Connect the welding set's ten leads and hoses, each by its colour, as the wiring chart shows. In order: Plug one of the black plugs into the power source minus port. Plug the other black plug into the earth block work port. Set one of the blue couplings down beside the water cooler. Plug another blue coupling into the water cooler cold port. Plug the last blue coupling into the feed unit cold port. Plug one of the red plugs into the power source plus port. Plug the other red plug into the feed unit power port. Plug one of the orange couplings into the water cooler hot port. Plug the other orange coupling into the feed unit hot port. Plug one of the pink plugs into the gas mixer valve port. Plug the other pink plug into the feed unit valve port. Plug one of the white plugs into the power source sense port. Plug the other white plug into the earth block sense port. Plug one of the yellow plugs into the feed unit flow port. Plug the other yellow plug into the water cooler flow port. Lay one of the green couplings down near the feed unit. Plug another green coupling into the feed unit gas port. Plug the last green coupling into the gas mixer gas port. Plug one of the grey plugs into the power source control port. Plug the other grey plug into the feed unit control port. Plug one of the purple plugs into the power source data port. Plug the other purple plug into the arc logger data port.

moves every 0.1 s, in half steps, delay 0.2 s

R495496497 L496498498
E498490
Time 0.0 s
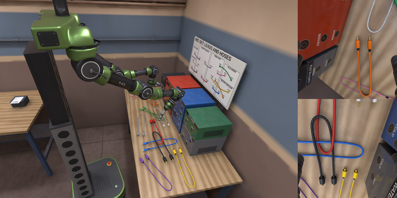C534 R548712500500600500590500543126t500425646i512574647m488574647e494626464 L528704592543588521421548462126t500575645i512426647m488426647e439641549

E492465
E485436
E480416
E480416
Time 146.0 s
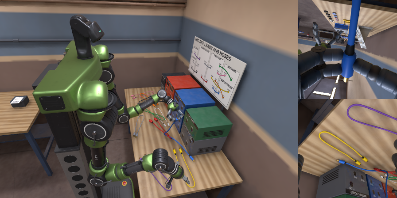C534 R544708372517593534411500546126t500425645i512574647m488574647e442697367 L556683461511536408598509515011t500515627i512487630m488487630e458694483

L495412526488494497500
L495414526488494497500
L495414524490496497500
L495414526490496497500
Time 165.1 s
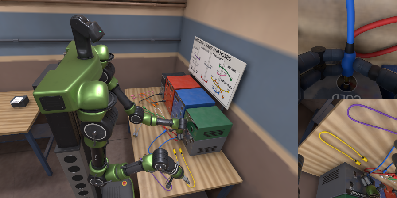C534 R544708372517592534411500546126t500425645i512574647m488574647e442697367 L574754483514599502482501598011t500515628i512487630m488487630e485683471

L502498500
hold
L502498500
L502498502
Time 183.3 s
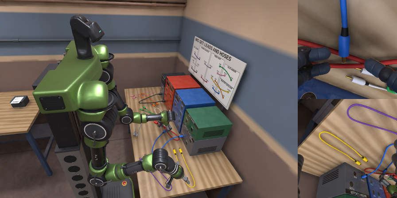C534 R544708372517593534411500546126t500425645i512574647m488574647e442697367 L547754509514598513434500575044t500531629i512471630m488470631e465693478

L498502498500500498500t500497499i500502500m500502499
L498506496502498496500t500497500m500503500
L496510494504498494500t500497499m500503500
L496510492506498494500t500498500i500503500m500503500
L496512492508496492500t500498500i500502500
L496512492508496492500t500493498i500505499m500504499
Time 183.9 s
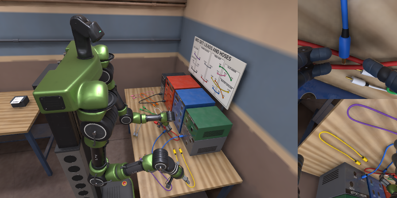C534 R544708372517593534411500546126t500425645i512574647m488574647e442697367 L547756508516598514434500575039t500528629i512472630m488473630e464693478

L496512492508496492500t500499500i500501500m500501500
L498510494508498492500t500495498i500504499m500504499
L498510494t500500502i500501501m500502501
L498512496t500498500i500502500m500502500
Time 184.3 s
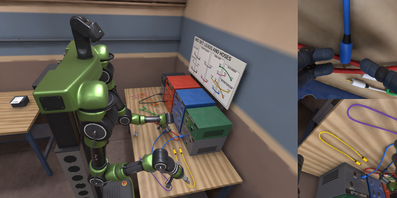C534 R544708372517593534411500546126t500425645i512574647m488574647e442697367 L547758507520596518432500573032t500524628i512476630m488475630e462694477

L498512498t500502502i500499501m500499501
L498512498t500501500i500500501m500500501
L498512500
L498510500
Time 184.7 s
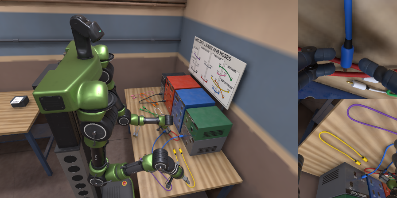C534 R544708372517593534411500546126t500425645i512574647m488574647e442697367 L547760506522596520432500573030t500524629i512477630m488477630e461694476

L498508500
L498506500m500500499
L498504500i500500499
L498504500t500500501
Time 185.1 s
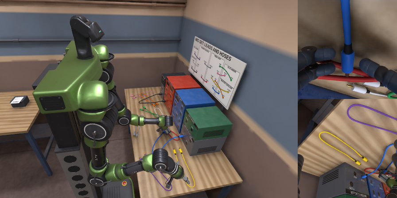C534 R544708372517593534411500546126t500425645i512574647m488574647e442697367 L547761506522596520432500573031t500524629i512477631m488477631e461694476

L498504500
L498504498
L498504500
hold
